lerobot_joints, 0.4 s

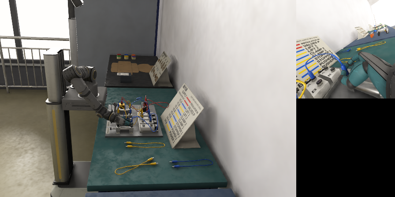R joints 106 67 35 130 132 57 -137, 377 -282 65, 92 18 -34, 22 -97 9, 0, tips 16 30 89, 16 47 91, 6 38 52. Torso joints 592. Base. Camera 345 -1685 832, 8 92 -39, 100 -6 6
{"j1.pos": 105.8, "j2.pos": 67.1, "j3.pos": 35.5, "j4.pos": 129.7, "j5.pos": 132.3, "j6.pos": 57.0, "j7.pos": -136.8, "grip.pos": 0, "thumb_x.pos": 16.1, "thumb_y.pos": 29.9, "thumb_z.pos": 89.4, "index_x.pos": 15.8, "index_y.pos": 47.3, "index_z.pos": 91.1, "middle_x.pos": 5.5, "middle_y.pos": 37.7, "middle_z.pos": 52.4, "t1.pos": 592.4, "forward.pos": 0.0, "left.pos": 0.0, "turn_left.pos": 0.0}

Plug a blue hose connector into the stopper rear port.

{"j1.pos": 105.3, "j2.pos": 68.4, "j3.pos": 34.6, "j4.pos": 128.8, "j5.pos": 131.8, "j6.pos": 57.4, "j7.pos": -137.0, "grip.pos": 0, "thumb_x.pos": 17.3, "thumb_y.pos": 47.4, "thumb_z.pos": 79.6, "index_x.pos": 19.6, "index_y.pos": 29.2, "index_z.pos": 77.2, "middle_x.pos": 5.5, "middle_y.pos": 37.2, "middle_z.pos": 52.7, "t1.pos": 591.8, "forward.pos": 0.1, "left.pos": -0.1, "turn_left.pos": 0.0}
